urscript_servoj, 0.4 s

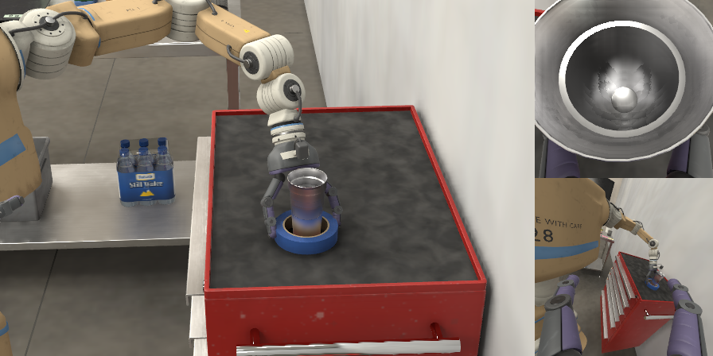R joints 76 37 -57 91 -60 56 123, 336 -57 283, -44 88 -16, 81 47 35, 126, tips 0 -74 146, 0 74 147. L joints 59 88 -71 92 -45 13 157, 408 517 25, 49 -28 -82, -49 -87 0, 102, tips 0 60 147, 0 -59 147. Torso joints 582. Camera 1274 -491 880, -60 63 -50, 73 68 -1
servoj([1.3241, 0.6441, -0.9983, 1.5917, -1.0501, 0.9842, 2.1409]) # right
rq_move(0) # right
set_thumb([0.000, -0.074, 0.146]) # right
set_index([0.000, 0.074, 0.147]) # right
servoj([1.0235, 1.5414, -1.2384, 1.6086, -0.7937, 0.2335, 2.7460]) # left
rq_move(49) # left
set_thumb([0.000, 0.060, 0.147]) # left
set_index([0.000, -0.059, 0.147]) # left
set_torso([0.582])

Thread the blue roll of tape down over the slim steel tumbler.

servoj([1.0160, 1.5363, -1.2425, 1.6026, -0.7816, 0.2319, 2.7430]) # left
rq_move(80) # left
set_thumb([0.000, 0.059, 0.147]) # left
set_index([0.000, -0.059, 0.148]) # left
